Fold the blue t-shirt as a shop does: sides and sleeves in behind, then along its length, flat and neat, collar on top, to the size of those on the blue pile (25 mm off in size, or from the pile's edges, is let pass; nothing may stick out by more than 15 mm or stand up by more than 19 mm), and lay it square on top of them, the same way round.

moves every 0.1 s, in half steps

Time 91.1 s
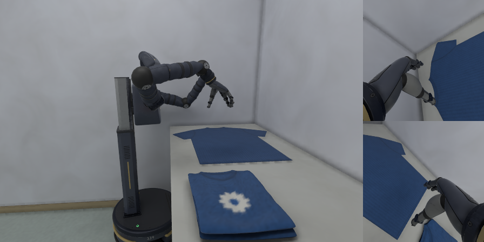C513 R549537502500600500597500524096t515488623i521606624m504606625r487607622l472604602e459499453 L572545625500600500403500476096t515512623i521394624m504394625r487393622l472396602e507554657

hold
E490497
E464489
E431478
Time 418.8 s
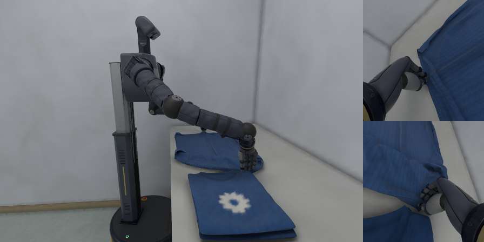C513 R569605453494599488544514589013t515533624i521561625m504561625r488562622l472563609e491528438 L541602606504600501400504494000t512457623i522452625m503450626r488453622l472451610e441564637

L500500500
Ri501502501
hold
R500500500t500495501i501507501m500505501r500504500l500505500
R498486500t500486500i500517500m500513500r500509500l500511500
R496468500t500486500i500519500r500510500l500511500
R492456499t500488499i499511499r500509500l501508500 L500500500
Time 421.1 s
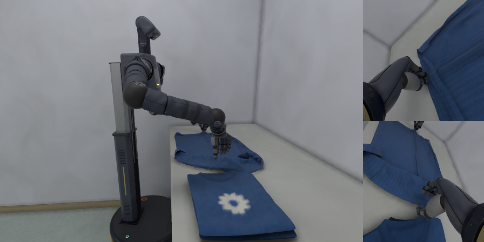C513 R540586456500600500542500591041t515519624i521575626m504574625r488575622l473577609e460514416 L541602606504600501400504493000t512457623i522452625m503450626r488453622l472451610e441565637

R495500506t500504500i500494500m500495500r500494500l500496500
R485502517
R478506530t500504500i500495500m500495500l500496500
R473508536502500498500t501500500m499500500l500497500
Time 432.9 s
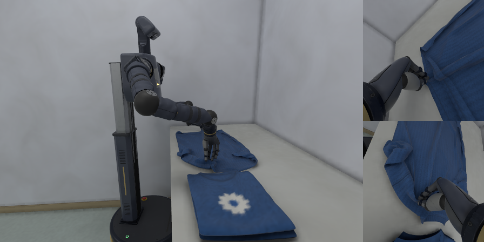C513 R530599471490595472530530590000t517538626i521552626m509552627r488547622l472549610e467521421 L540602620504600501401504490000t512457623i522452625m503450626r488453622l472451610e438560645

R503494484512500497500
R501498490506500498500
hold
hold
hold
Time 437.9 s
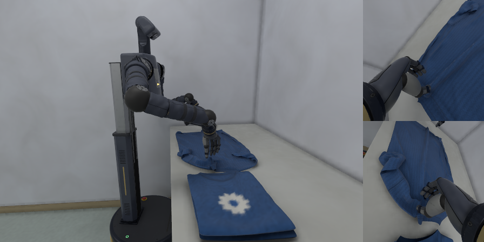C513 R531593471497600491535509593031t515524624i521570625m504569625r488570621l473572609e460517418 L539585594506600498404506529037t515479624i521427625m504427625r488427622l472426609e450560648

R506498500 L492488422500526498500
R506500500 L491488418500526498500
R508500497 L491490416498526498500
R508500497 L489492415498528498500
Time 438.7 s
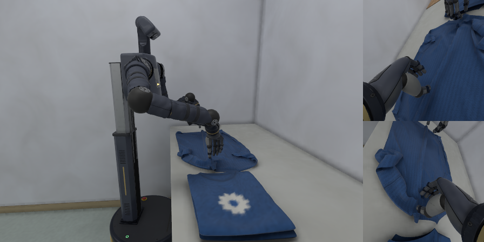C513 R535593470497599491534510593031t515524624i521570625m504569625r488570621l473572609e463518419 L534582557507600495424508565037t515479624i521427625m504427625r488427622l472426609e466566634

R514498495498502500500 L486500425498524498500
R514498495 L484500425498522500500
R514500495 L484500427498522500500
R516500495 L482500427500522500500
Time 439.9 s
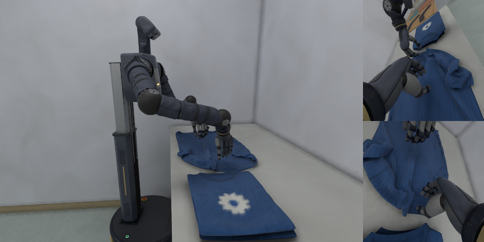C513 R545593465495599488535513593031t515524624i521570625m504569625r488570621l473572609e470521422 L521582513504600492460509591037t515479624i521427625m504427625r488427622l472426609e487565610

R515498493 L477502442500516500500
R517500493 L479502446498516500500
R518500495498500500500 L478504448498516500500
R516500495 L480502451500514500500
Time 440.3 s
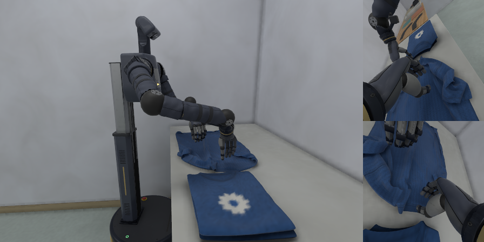C513 R549593464495599488535513593031t515524624i521570625m504569625r488570621l473572609e473521423 L516583499503600491473509596037t515479624i521427625m504427625r488427622l472426609e490564601

R514500495 L480502453500512500500
R514500495 L482502457500512500500e520486472
R514500495 L483504459500512500500e534480479
R514500495 L485504463498512500500e537478483
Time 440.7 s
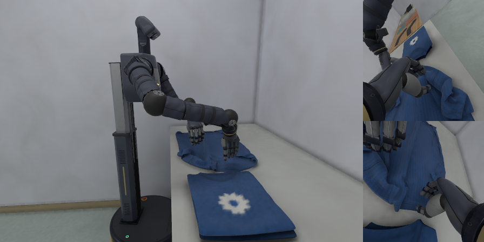C513 R552593462495599488535513593031t515524624i521570625m504569625r488570621l473572609e475522425 L512584490502600492482509598037t515479624i521427625m504427625r488427622l472426609e494561594

R510500497 L485504469498510500500e533478485
R506498498498500500500 L490500481e521484490
hold
hold
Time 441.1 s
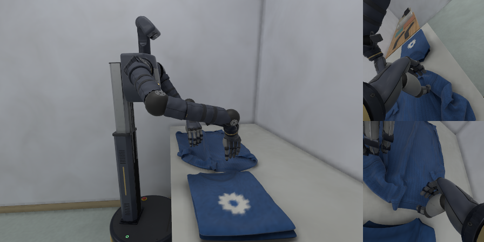C513 R553593462495599487535514593031t515524624i521570625m504569625r488570621l473572609e476522425 L510584487502600491485509598037t515479624i521427625m504427625r488427622l472426609e499558592

hold
hold
hold
R500506500 L497506492500504500500
R500510500 L497512482500508500500e515488489
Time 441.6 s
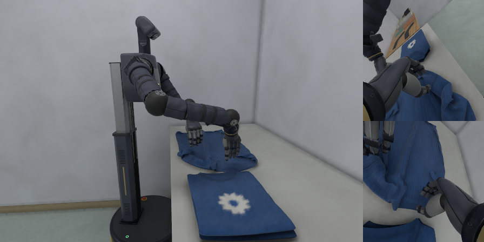C513 R553593462495599487535514593031t515524624i521570625m504569625r488570621l473572609e476522425 L510585486502600491486509599037t515479624i521427625m504427625r488427622l472426609e499558591

R498514498 L496516476502510500500e529478486
R500516498 L496522474502510500500e533472483
R500518498 L494526472500512502500e531472483
R498518498 L494528474500514502500e529472482
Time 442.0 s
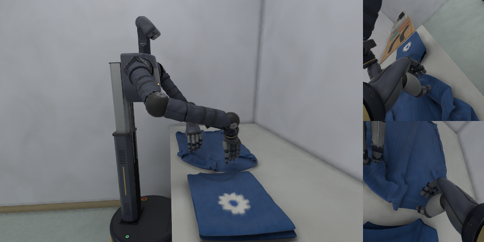C513 R553597461495599487535514593031t515524624i521570625m504569625r488570621l473572609e477524426 L509589480501600492494508599037t515479624i521427625m504427625r488427622l472426609e505552588

R496520498 L494532480500514500500e527472482
R498520498 L497534484500514500500e525472484
R500520498 L499536488500514500500e521476486
R500518500 L500536494500512500500e509488489
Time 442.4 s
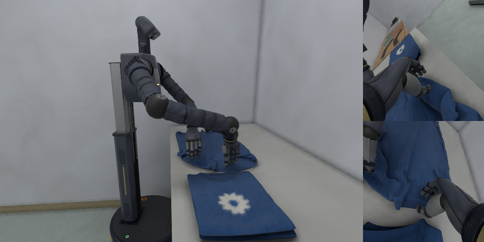C513 R553600461495599487535514593031t515524624i521570625m504569625r488570621l473572609e477526427 L508596477500600493504507600037t515479624i521427625m504427625r488427622l472426609e510546584

R500518498 L500534500e498500494
R498516498 L498532500
R498514500 L498530500
R498510500 L498524500
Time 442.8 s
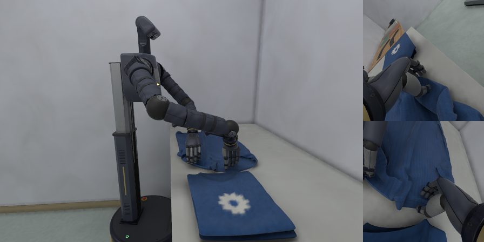C513 R552605461495599487535514593031t515524624i521570625m504569625r488570621l473572609e477527428 L508604476500600492508508599037t515479624i521427625m504427625r488427622l472426609e509547583

R500506500 L500514502
hold
hold
R500502498
Lt500496500i500503500m500504500r500504500l500505500
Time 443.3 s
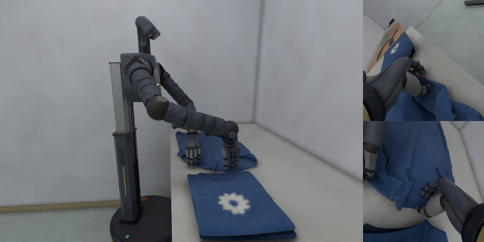C513 R552605461495599487535514593030t515524624i521569625m504569625r488570621l473572609e477527428 L508605477500600492507508599036t515478624i521427625m504427625r488427622l472426609e508547583

Rm500501500 Li500504500m500505500r500505500
Rm500501501 Lt500496500i500504500m500505500r500505500l500505500
Lt500496500i500504500m500505500r500505500l500505500
L500502500i500504500m500505500r500505500l500505500
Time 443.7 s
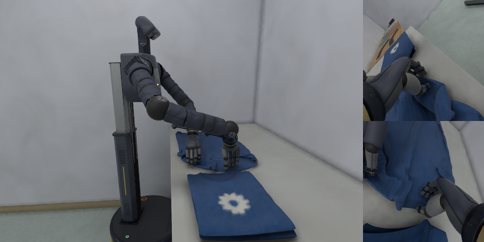C513 R552605461495599487535514593030t515524624i521569625m504569625r488570621l473572609e477527428 L508605477500600493507507599025t515474624i521433625m504434626r488434622l472433609e508548583

Lt500496500i500504500m500505500r500505500l501505500
Rm501502500 Lt500496500i500504500m500505500r500505500l501505500
Lt500496500i500504500m500506500r500505500l500505500
Lt500496500i500504500m500506500r500505500l500505500
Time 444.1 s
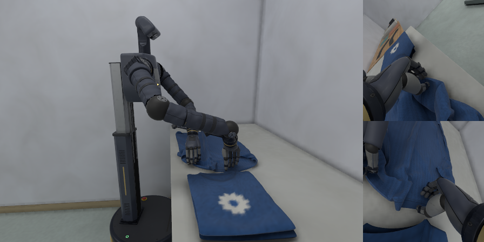C513 R552605461495599487535514593031t515524624i521569625m505570625r488570621l473572609e477527428 L508605477500600493507507599015t515469624i521438625m504441626r488440622l472440609e508548583

Ri499501501 Lt500496500i500505500m500506499r500505500l500505500
Lt500496500i500505500m500506499r500505500l500505500
Rm499501501 Lt500496500i500505500m500505500r500505500l500505500
Ri500501500 L502502500t500495500i500505500m500505500r500505500l500505500
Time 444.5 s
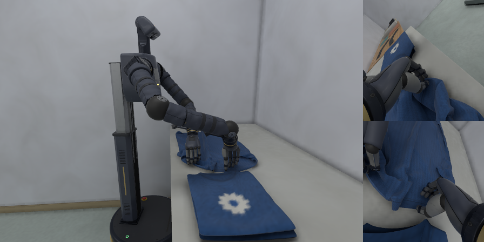C513 R552605461495599487535514593031t515524624i520569626m504570626r488570621l473572609e477527428 L508605477500600492507508599005t515465624i521444625m504448625r488447622l472446609e508548583

Lt500495500i500505500m500505500r500505500l500505500
Lt500495500i500505500m500505500r500505500l500504500
Lt500495500i500506500r500504500
Ri501501500m499500500 Lt500493500i500506499
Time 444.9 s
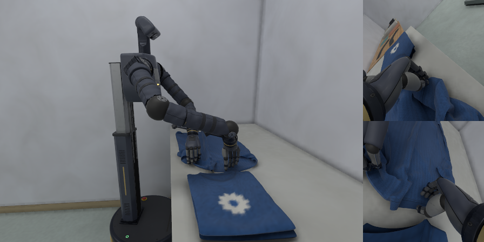C513 R552605461495599487535514593031t515524624i520569626m504570626r488570621l473572609e477527428 L508605477500600492507508599000t515463625i521448626m504451626r487453622l472451609e508548583

Rm499500500 Lt500494499i500503499
Rm501500500 Lt502481493i499510496m501507497
Rm501500500 Lt504468485i498518492m501511494
Lt505459477i497523488m501513492
L500502502i497523489m502512493
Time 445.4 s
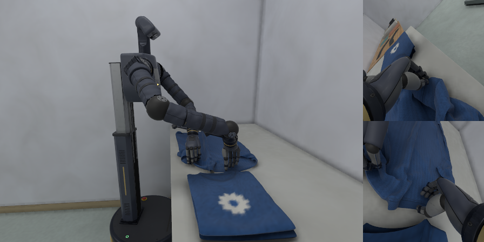C513 R552605461495599487535514593031t515524624i521569625m504570625r488570621l473572609e477527428 L508605477500600492507508599000t515461625i522449626m503453625r488453622l472451609e508548583

hold
L500502502t505460478
L500502502
hold
L500502502
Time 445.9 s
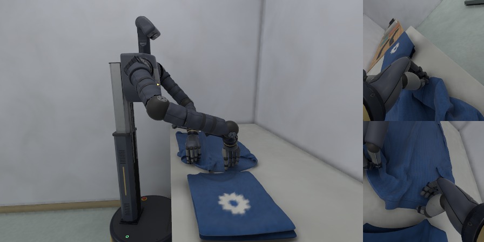C513 R552605461495599487535514593031t515524624i521569625m504570625r488570621l473572609e477527428 L508605477500600492507508599000t515461625i522449626m503454625r488453622l472451609e508548583

L500502504
hold
hold
hold
Ri499501500
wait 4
L498492498
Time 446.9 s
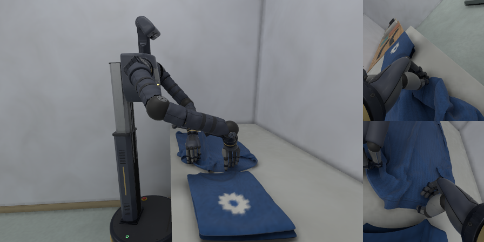C513 R552605461495599487535514593031t515524624i520569625m504569625r488570621l473572609e477527428 L508605478500600492507508599000t515461625i522449626m503454625r488453622l472451609e509548584

Ri501501500 L494484497498500500500
L489482493494500500500
L487484491494500500500t505459478
Rm499500500 L485490489492500501500
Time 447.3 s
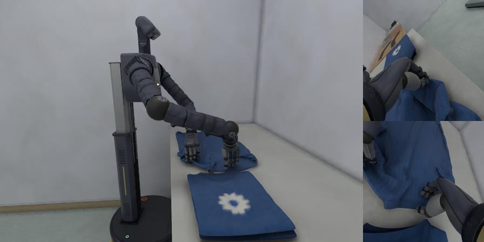C513 R552605461495599487535514593031t515524624i521569625m504569625r488570621l473572609e477527428 L506602476500599490507510599000t515461625i522449626m503455625r488453622l472451609e508548584

L481496488490500501500i496523489
L479500486488500501500
Ri500500501 L477500484486500501500
L475500484486500501500
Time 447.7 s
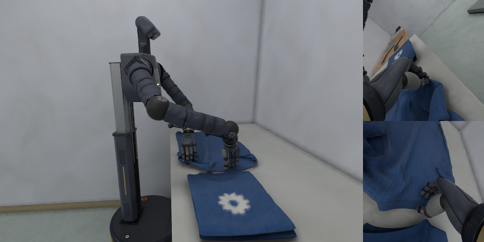C513 R552605461495599487535514593031t515524624i521569625m503569625r488570621l473572609e477527428 L502601473499598481507519598000t515461625i522450625m503455625r488453622l472451609e505551585

Rm501500500 L475500484488500501500
L474502482488500501500
Ri500501500 L474502480488500501500
L472502480488500501500
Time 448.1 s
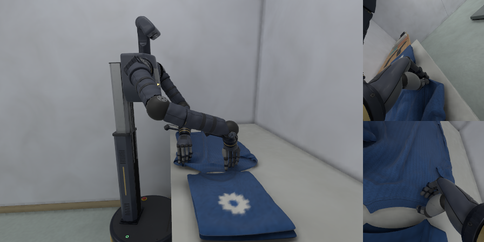C513 R552605461495599487535514593030t515524624i521569626m504569625r488570621l473572609e477527428 L496602469498596472507528596000t515461625i522450625m503455625r488453622l472451609e501554584

L474500482490500501500
L479500484492500501500
Ri500501500 L483500487494500500500
L489500493496500500500
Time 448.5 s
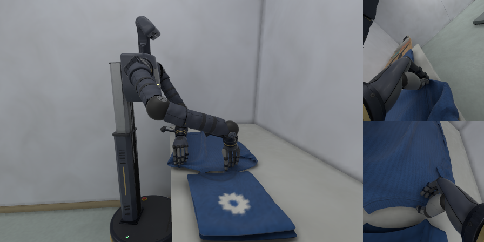C513 R552605461495599487535514593030t515524624i521569626m504569625r488570621l473572609e477527428 L491602465498594466507534594000t515461625i522450625m503455625r488453622l472451609e497556583

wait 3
Ri500502500
hold
hold
L498506500
Rm499501501 L498510500
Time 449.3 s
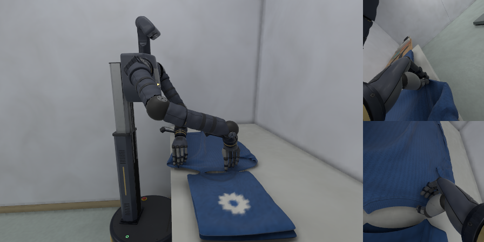C513 R552605461495599487535514593030t515524624i521569625m504569625r488570621l473572609e477527428 L491602465498594466507534594000t515461625i522450626m503455625r488453622l472451609e497557583

L500510500
L500508500
hold
Ri500501501
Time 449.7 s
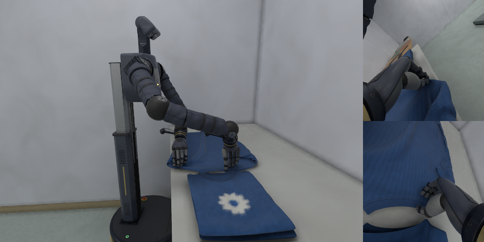C513 R552605461495599487535514593030t515524624i521569625m504569625r488570621l473572609e477527428 L491604465498594466507534594000t515461625i522450626m503455625r488453622l472451609e496557583

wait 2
Rm500501500 Lt505461479i496521490m502507495r500499500
Lt503476488i498509495m501497498r499492501l498494501
Lt501502498i499490500m500483501r499484502l499483501
Rm501501500 Lt500519500i500480500m500477501r499479500l500476500
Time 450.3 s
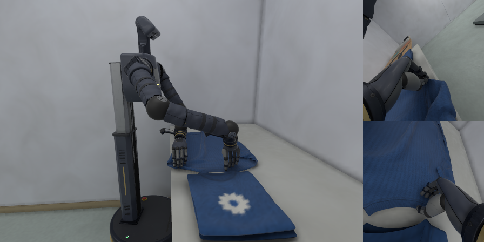C513 R552605461495599487535514593030t515524624i521569626m504569625r488570621l473572609e477527428 L491604465497594466507534594000t515458623i521447626m503443625r487442623l470439610e496557583

Lt500525502i500480500m501482500r501486499l502483499
Ri500502500 Lt500516501i500487500m501489500r501492499
Lt500505500i499495500r501495500
Lr500497500
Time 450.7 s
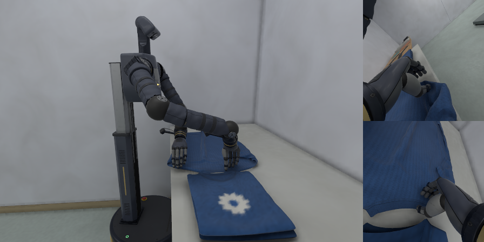C513 R552605461495599487535514593031t515524624i521570625m504570625r488570621l473572609e477527428 L491604465497594466507534594034t515477624i521429626m504429625r488429622l472427609e496557583

hold
hold
Rm499501500
Ri500501500
hold
Rm500500501 Lt500501500
L500500500
L500498500
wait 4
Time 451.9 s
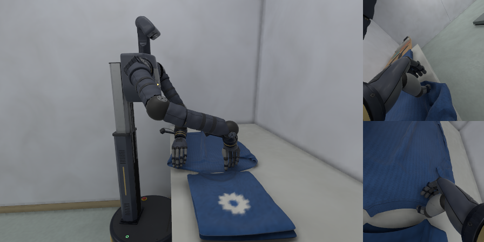C513 R552605461495599487535514593031t515524624i521570625m504569626r488570621l473572609e477527428 L491603465498594466507534594035t515478624i521429626m504428625r487428622l472427609e496557583

L502482500
L502462502
L502450504
L502450506
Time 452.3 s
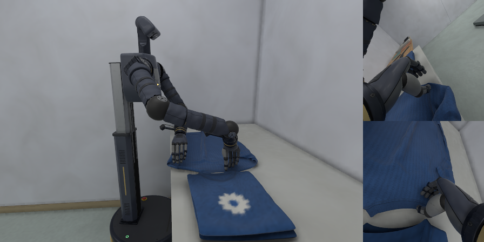C513 R552605461495599487535514593031t515524624i521570625m504569626r488570621l473572609e477527428 L491597465498594466507534594035t515478624i521429626m504428625r487428622l472427609e498556584

L505454508502498500500
Rm500501500 L505460512504496500500e519490506
L506462522506492500500e527486514
L507464532508490499500e524488520
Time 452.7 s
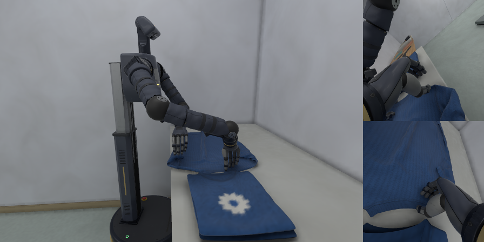C513 R552605461495599487535514593031t515524624i521570625m504570625r488570621l473572609e477527428 L492587468499595468504532595035t515478624i521429626m504428625r487428622l472426609e502554586

L508468544508490501500e531486530
Rm501500500 L508468553508490501500e531484538
L511472565510490501500e522492546
Ri501500501 L512476571508490501500e514498553
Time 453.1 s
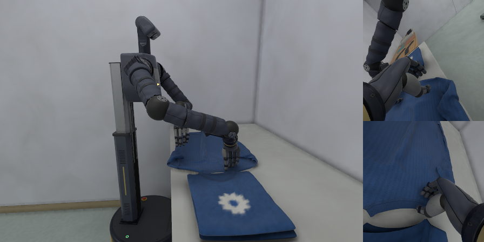C513 R552605461495599487535514593031t515524624i521570625m505570625r488570621l473572609e477527428 L494581480501597474496526596035t515478624i521429626m504428625r487428622l472426609e507552594

L512482577508490501500
L515484579508490499500
Ri500501500m499501500 L514488577508492499500
Rm499500500 L512494573508494501500
